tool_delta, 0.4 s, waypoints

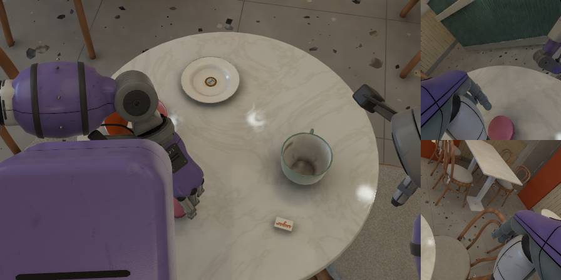R 270 570 299, 0 100 0, 82 0 57, 96, tips 15 -12 123, 21 106 124, 4 106 125, -13 107 122. L -63 863 399, 0 100 0, -67 0 75, 36, tips 15 -12 124, 15 -82 125, 6 -44 74, -10 -40 66. Camera 1654, 0 85 52, 100 0 0

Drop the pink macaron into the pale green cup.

R500500500 L500500522500500500491t500494500i500505500m500500501r500500501
